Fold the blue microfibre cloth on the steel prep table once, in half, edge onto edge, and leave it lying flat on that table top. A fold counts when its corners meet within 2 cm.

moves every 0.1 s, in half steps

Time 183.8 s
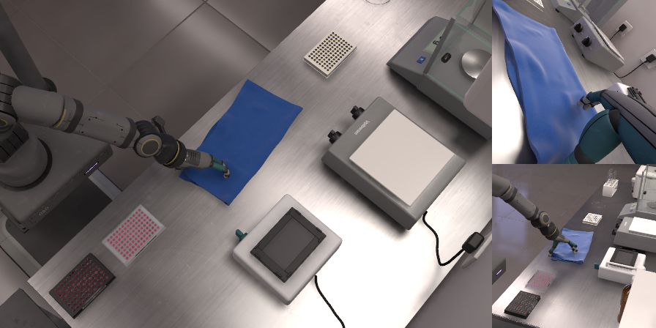C568 R476847388504600501600496494081t513482599i517597600m503600599e388751384

R484470495i500507495m500505497
R503506499t499495497
R507514500t501497498
hold
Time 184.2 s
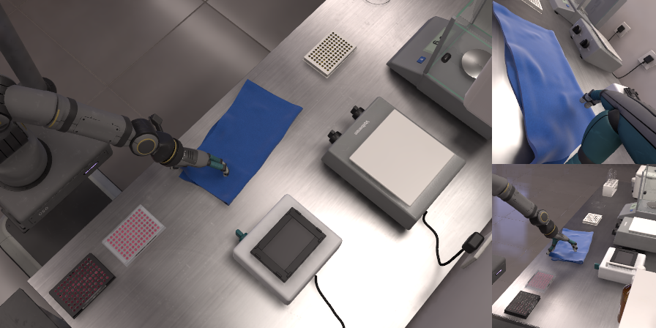C568 R476846388504600501600496494081t512476596i518603595m503604596e386750384

hold
hold
R495494497t500499499
R489490496
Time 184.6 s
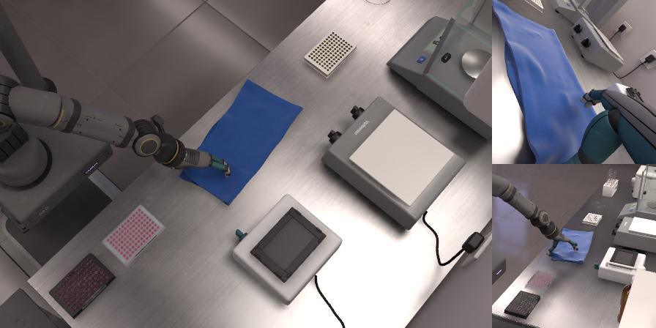C568 R476846388504600501600496494081t513475595i518604595m503604596e387750384

R484486495
R484484495
R484482495
R487482495
